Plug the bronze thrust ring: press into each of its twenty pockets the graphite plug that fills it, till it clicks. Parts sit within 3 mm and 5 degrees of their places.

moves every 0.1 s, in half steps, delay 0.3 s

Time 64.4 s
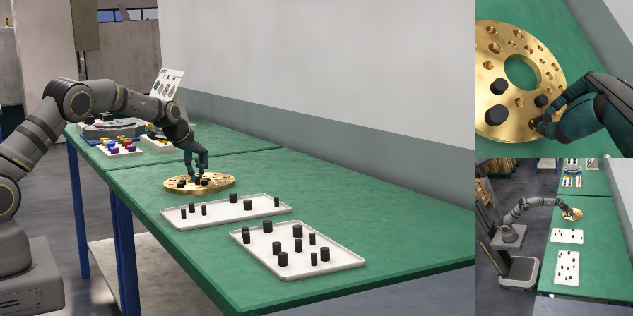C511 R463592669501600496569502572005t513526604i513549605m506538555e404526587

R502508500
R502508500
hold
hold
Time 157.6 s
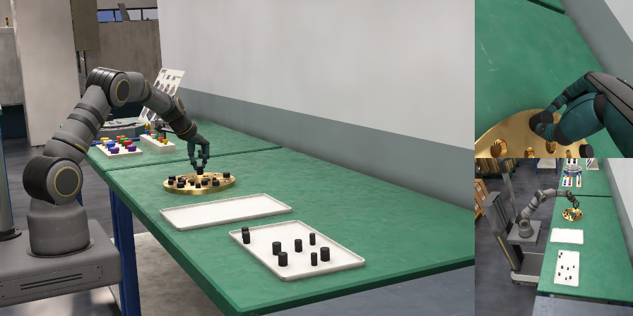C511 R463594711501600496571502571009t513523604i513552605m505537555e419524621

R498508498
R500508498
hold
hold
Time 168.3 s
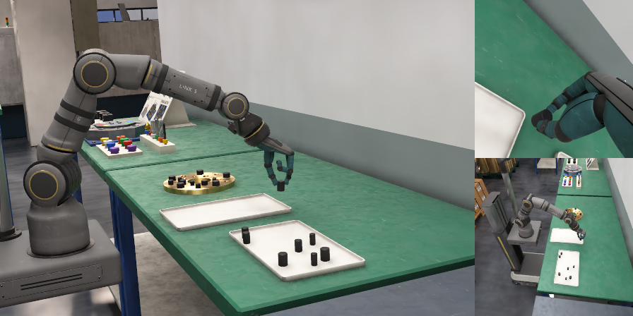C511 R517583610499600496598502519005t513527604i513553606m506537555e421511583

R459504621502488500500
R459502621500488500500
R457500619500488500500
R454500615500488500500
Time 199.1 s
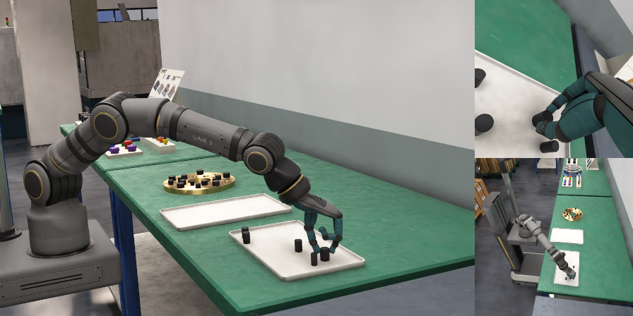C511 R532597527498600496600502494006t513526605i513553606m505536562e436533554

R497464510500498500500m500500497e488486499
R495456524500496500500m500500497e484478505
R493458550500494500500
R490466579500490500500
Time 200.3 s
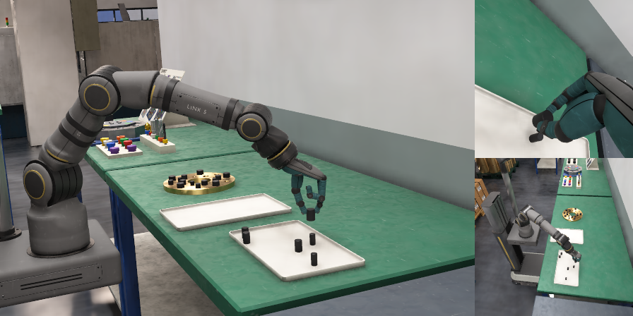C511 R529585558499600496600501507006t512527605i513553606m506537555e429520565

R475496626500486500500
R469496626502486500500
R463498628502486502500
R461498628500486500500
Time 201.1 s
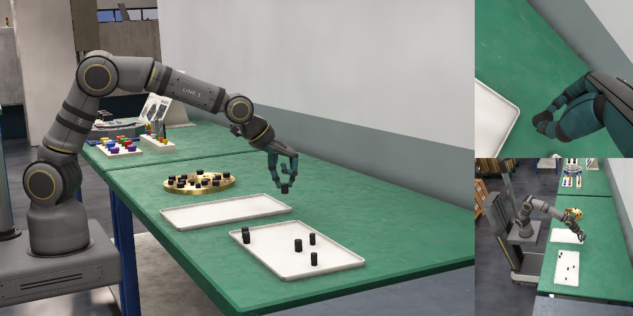C511 R519584607499600496597502526006t512527605i513553606m506537555e423512582

R452500615500486500500
R446500613500486500500
R442500613500484500500
R440500614500486500500
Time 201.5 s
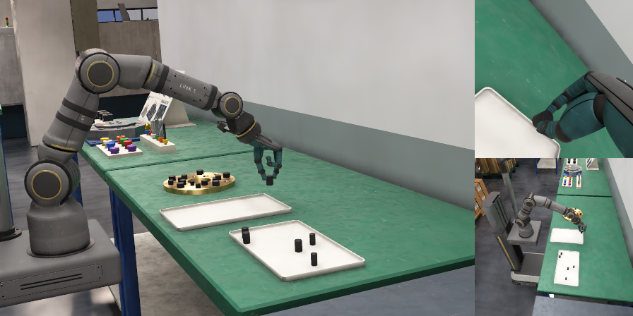C511 R511584630499600496594502535006t512527605i513553606m506537555e421511588

R438500612500486500500
R434498612502486500500
R436498610502484500500e500510530
R436502610502484500500e504514534
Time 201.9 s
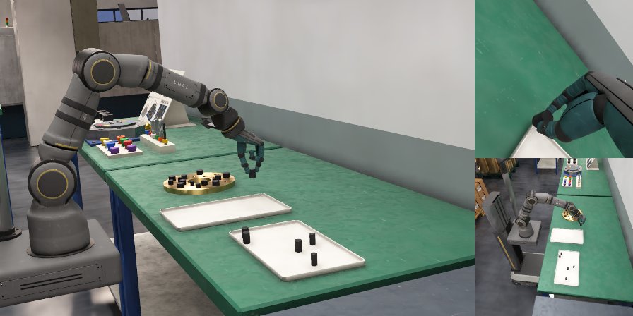C511 R500584652500600496590502544006t512527605i513553606m506537555e419511595

R436506608500486500500e506516540
R434508606500486500500
R433508598500486500500
R437508588502488500500
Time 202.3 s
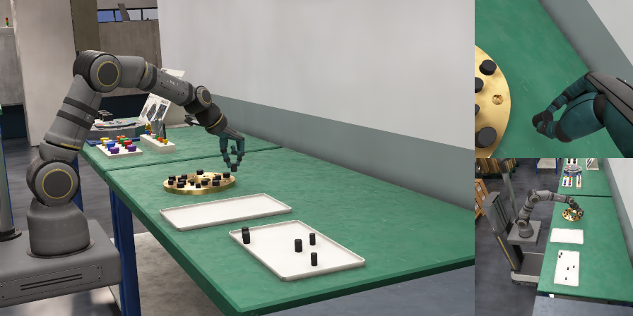C511 R488584673501600496585501553006t512527605i513553606m506537555e418513602

R444508575502490500500
R452508563502490500500
R465510546500492500500
R476510531
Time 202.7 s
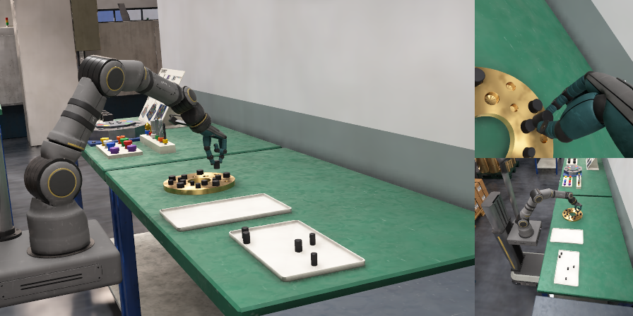C511 R475586692501600496580502560006t512527605i513553606m506537555e419516610

R487512517
R494512506
R500510500
R502506498
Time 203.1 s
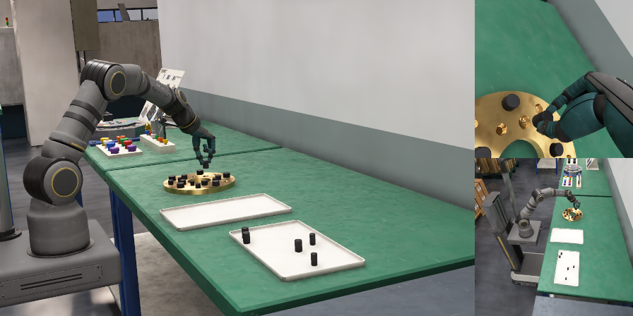C511 R467588702501600496577502564006t512527605i513553606m506537555e418519616

R502504498
hold
R500502498
hold
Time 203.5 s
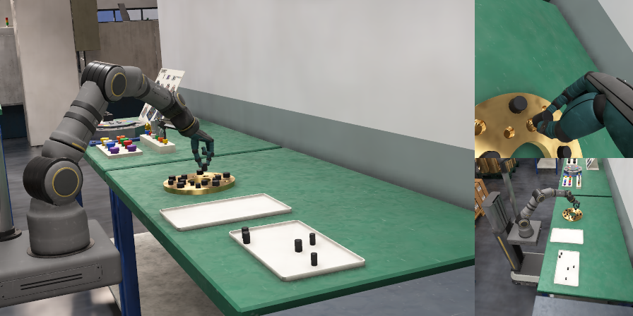C511 R467590703501600496577501564006t512527605i513553606m506537555e418520617

hold
hold
hold
R502498498
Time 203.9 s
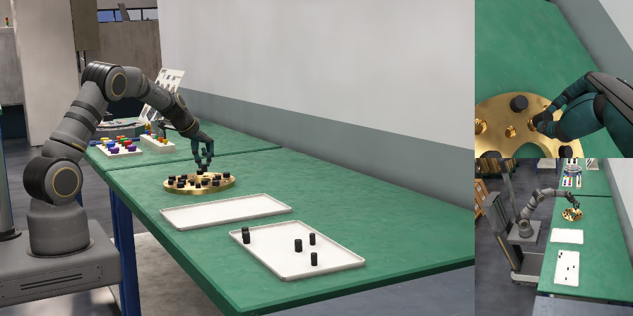C511 R466590703501600496577501564006t512527605i513553606m506537555e418520617

R502498496
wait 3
R504504498
R506510498t502508498
R506514498
R504514500
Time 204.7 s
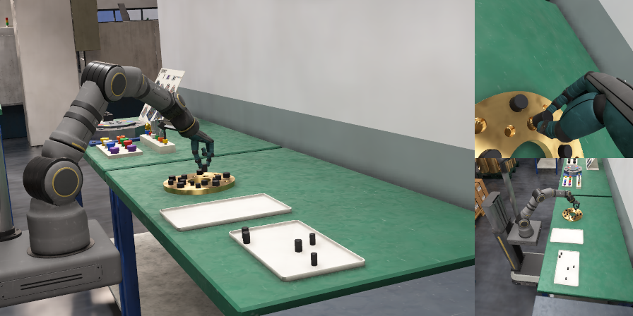C511 R467590703501600496577501564006t512527605i513553606m506537555e418519616

hold
R500504500
hold
hold
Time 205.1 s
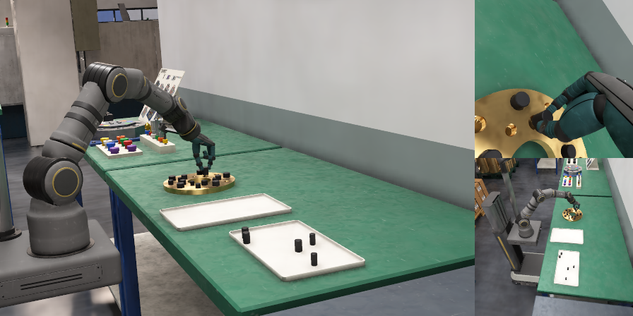C511 R467593703501600496577502564006t513527605i513553606m506537555e419520617

hold
R500500496
R500500494
R502502494
R502506496
R502508498
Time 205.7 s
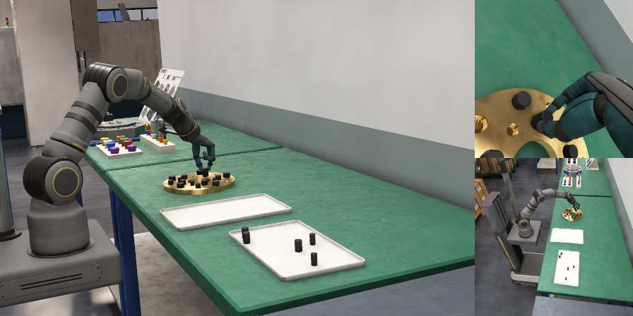C511 R467594703501600496577502564006t513527605i513553606m506537555e419520617

R500510498
hold
hold
hold
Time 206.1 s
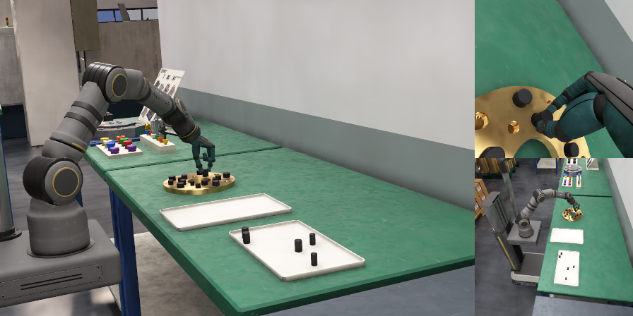C511 R467594703501600496577501564006t513527605i513552606m506537555e419520617

hold
R502504500t499509497i501490497
R502508500t500510497i502489497m500500499
R502510500m500500498
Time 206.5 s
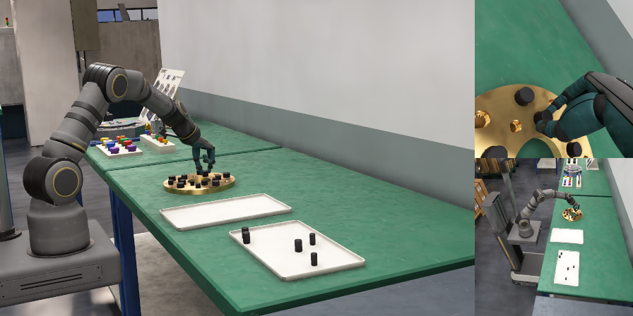C511 R467596702501600496577501564006t514527605i513553606m506537555e419520618

R502508498t500510497
hold
hold
R502500496
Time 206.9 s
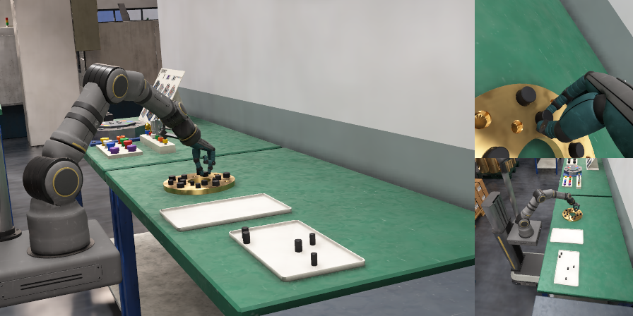C511 R467597703501600496577501564005t513527605i513552606m506537554e419521618

R502494498
R500494498
hold
hold
R500492498t500505499i501494499
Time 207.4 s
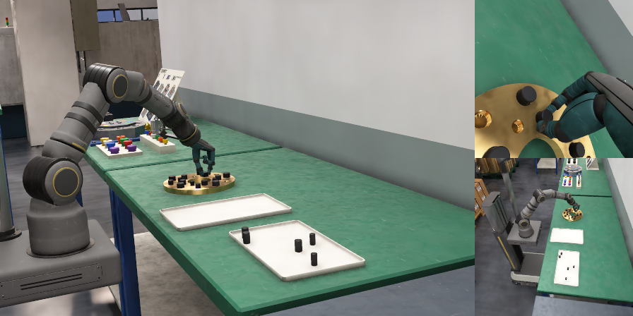C511 R467597703501600496577501564005t513527605i513552606m506537553e419521618

R500486496t500499500i500499500
R504472492i500501500
R509462485500502500500t500498500i500501500
R522462469500504500500t500497500i500503500m500500501
R537468450500508502500t500494500i500506499m500500502
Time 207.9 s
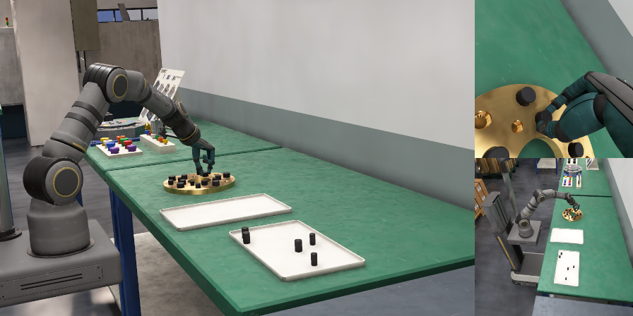C511 R467596703501600496577502564006t513526605i513553606m506537553e418521618

R554474427500510502500i500504499m500499506
R567478410500514500500t500497500m500500505
R570484400500514500500m500500505
R568486394500516500500m500500504
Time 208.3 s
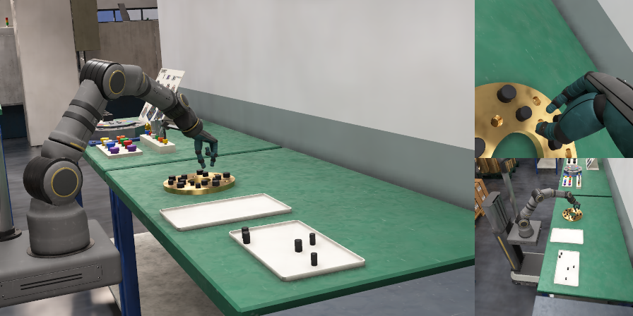C511 R471589698501600496579502562010t513524605i513555606m506537554e418518613

R562488390500514500500
R556490389500516500500m500500502
R554492389498516500500
R554494389498516500500
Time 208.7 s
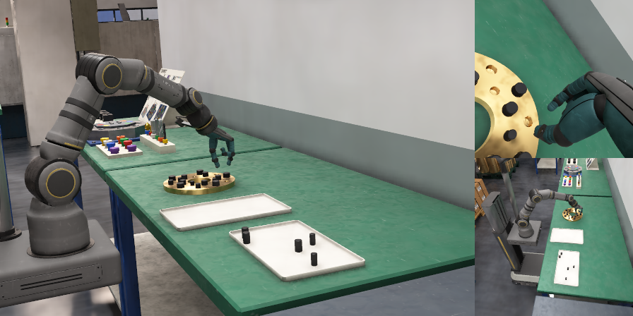C511 R483586680500600497584501554014t513521605i513558605m506537560e418514605

R549498383498514500500
R545502379500514500500
R539498378500514500500
R535496378500516502500
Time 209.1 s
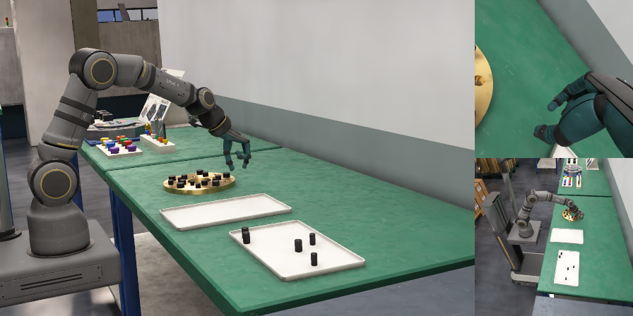C511 R494584659500600496589501545014t513521605i513558605m506537562e416511597

R527498376500516502500
R519502375500516500500
R513502373498516500500
R509498371498514500500
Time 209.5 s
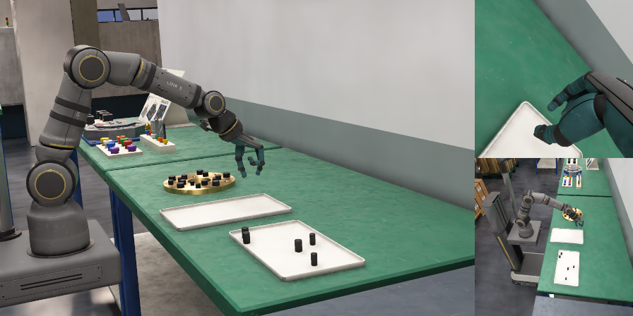C511 R501584636500600497593501537014t513521605i513558605m506537562e414509590

R505498370500514500500
R498500368500516500500
R490504368500516500500
R485504371498514500500
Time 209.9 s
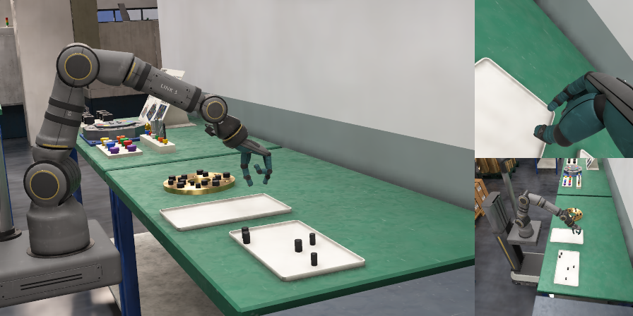C511 R504584612499600497596502527014t513521605i513558605m506537562e411507585

R475504379498514500500
R470504394498514502500
R471506410500512502500
R478508425500510500500
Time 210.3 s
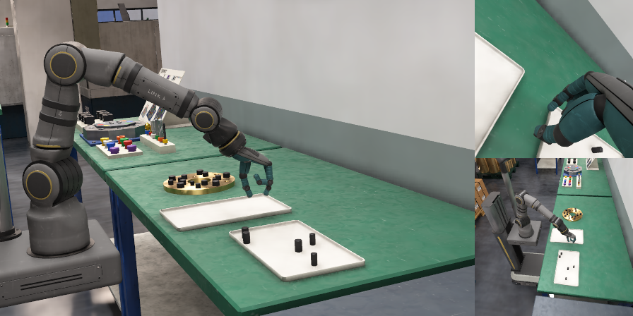C511 R503585587499600497598501517014t513521605i513558605m506537562e407506581

R481508445500506500500
R484510463500504500500
R491514480
R498516492
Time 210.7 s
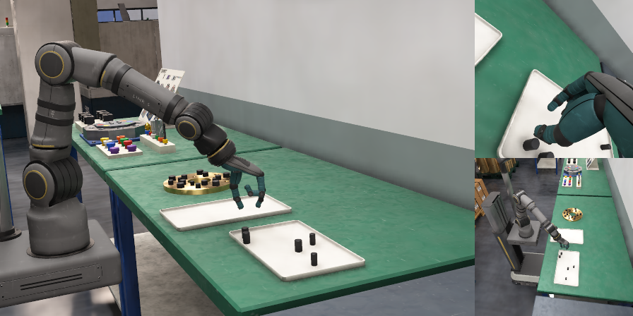C511 R498586569499600497600501509014t513521605i513558605m506537562e404506579

R500514500
R500510502
hold
R502504500
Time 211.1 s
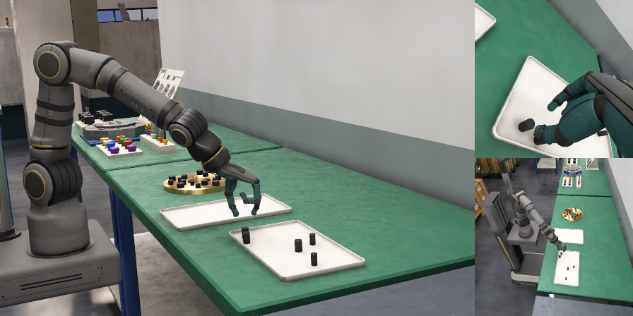C511 R495588564499600497600501508014t513521605i513558605m506537562e404506579

R502502500
hold
hold
hold
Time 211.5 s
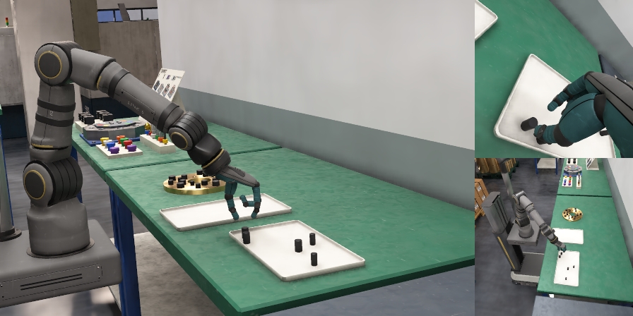C511 R495589564499600497600501508014t513521605i513558605m506537562e405506578

hold
R500500502
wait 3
R500510502
R498520502498502502500
R500526502
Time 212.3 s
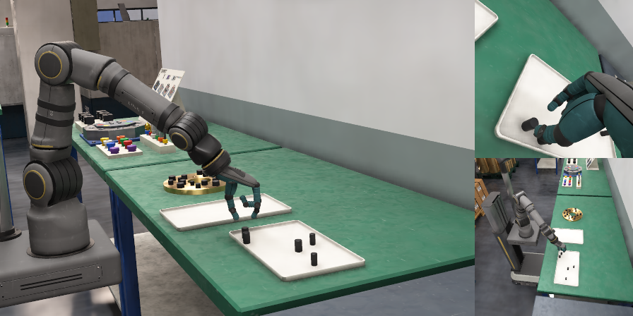C511 R495590564499600497600501508014t513521605i513558605m506537562e405506578

R500526500
R502524500
R500520500
R500512500
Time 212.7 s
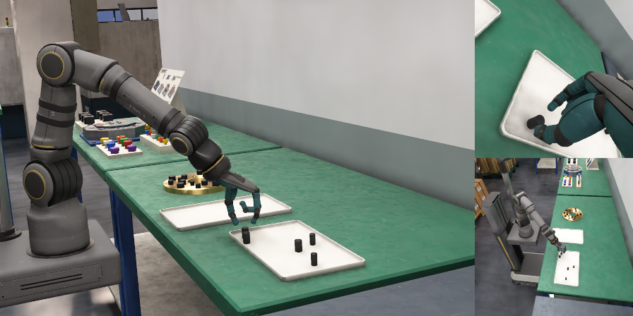C511 R495593565498600496600502507014t513521605i513558605m506537562e406506578

hold
hold
Rt500503500i500498500
Rt500506500i500496500
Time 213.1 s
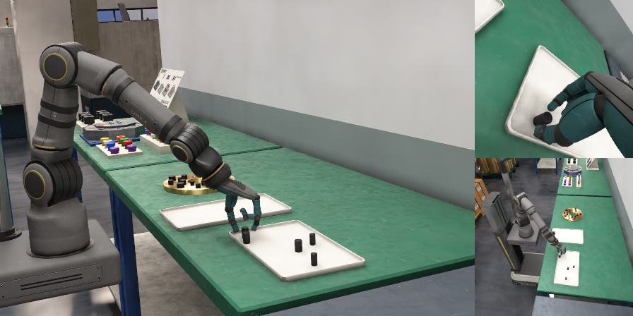C511 R495597565498600496600502507014t513521605i513558605m506537562e408507577

hold
Rt500505500i500496500
Rt500505500i500496500
Rt500505500i500496500
Rt500505500i500495500
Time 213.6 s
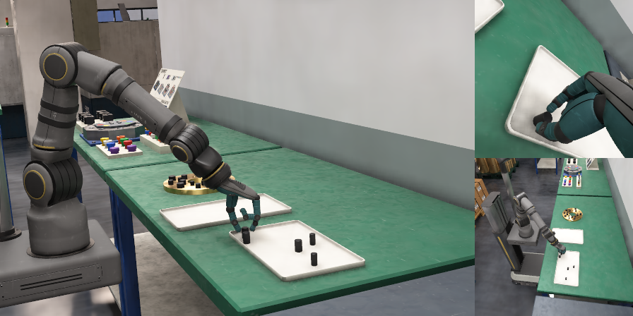C511 R495597565498600496600502507008t513526605i513555605m506537562e408507577

Rt500503499i500497499
Rt501506498i501494498m500500498
Rm500500497
Rt500509497i501492498
